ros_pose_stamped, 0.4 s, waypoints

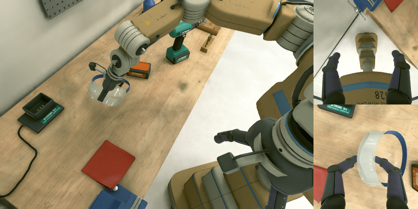R 562 -448 98, 37 -21 -90, -51 -86 0, 36, tips 0 -26 146, 0 26 146. L 347 4 377, 0 0 -100, 0 -100 0, 126, tips 0 75 146, 0 -74 147. Camera 536 38 709, -22 -52 -82, -96 27 9
right_pose: {position: {x: 0.5621, y: -0.4483, z: 0.0980}, orientation: {x: 0.942, y: -0.256, z: 0.212, w: 0.056}}
right_gripper: {position: 0.0357}
right_thumb: {thumb_x: 0.0000, thumb_y: -0.0263, thumb_z: 0.1458}
right_index: {index_x: 0.0000, index_y: 0.0260, index_z: 0.1465}
left_pose: {position: {x: 0.3474, y: 0.0040, z: 0.3771}, orientation: {x: -1.000, y: 0.000, z: 0.001, w: 0.001}}
left_gripper: {position: 0.1261}
left_thumb: {thumb_x: 0.0000, thumb_y: 0.0746, thumb_z: 0.1460}
left_index: {index_x: 0.0000, index_y: -0.0741, index_z: 0.1465}

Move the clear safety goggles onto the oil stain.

right_pose: {position: {x: 0.4282, y: -0.4030, z: 0.1244}, orientation: {x: 0.905, y: -0.367, z: 0.200, w: 0.085}}
right_gripper: {position: 0.0208}
right_thumb: {thumb_x: 0.0000, thumb_y: -0.0168, thumb_z: 0.1431}
right_index: {index_x: 0.0000, index_y: 0.0120, index_z: 0.1426}
left_pose: {position: {x: 0.3472, y: 0.0040, z: 0.3772}, orientation: {x: -1.000, y: 0.000, z: 0.000, w: 0.000}}
